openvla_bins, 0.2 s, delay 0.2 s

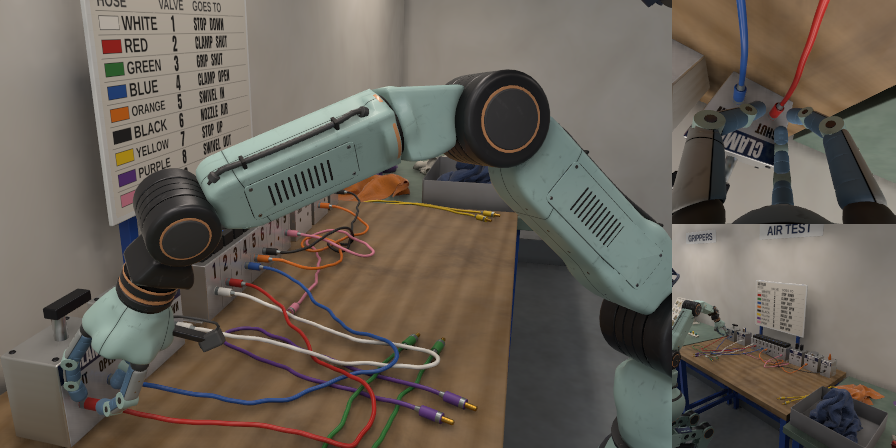R -268 194 695, -45 80 40, -29 29 -91, 28, tips 0 -32 146, 10 6 147, -20 7 152. Base. Camera 461, -1 -95 -30

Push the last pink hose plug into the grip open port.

147 113 116 128 128 128 37 128 127 129 128 128 128 131 127 126 128 128 128
